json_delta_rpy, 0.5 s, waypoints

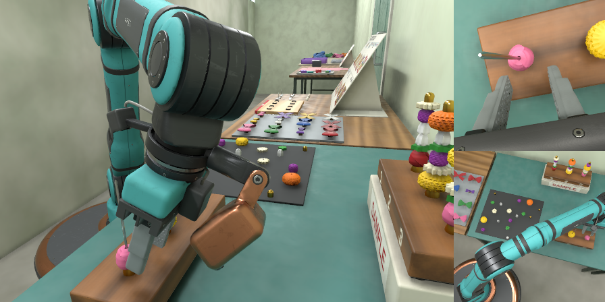R 434 -680 72, -37 6 -93, 16 99 0, 40. Camera 582 -982 301, -15 93 -32, 99 15 -4

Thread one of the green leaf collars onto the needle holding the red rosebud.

{"arm": {"position": {"x": 64.6, "y": 191.3, "z": -0.9}, "rotation": {"roll": -0.2, "pitch": -0.1, "yaw": -0.7}, "grip": 0.34}}
